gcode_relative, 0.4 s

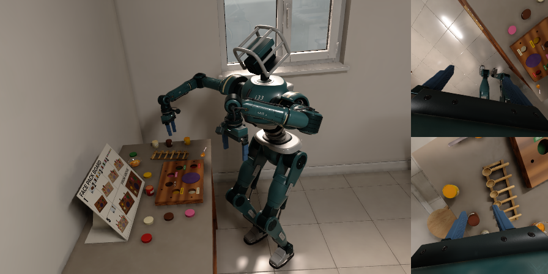R 376 -456 120, 0 21 -98, 78 62 13, 58. L 469 293 351, 0 0 -100, 0 -100 0, 110. Base. Camera 1138 1156 1017, -46 -75 -47, -82 57 -9

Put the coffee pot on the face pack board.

T1 G91 G1 X7.6 Y-42.6 Z-36.8 A0.1 B7.7 C-10.3 S57.5
T2 G91 G1 X0.4 Y4.7 Z0.0
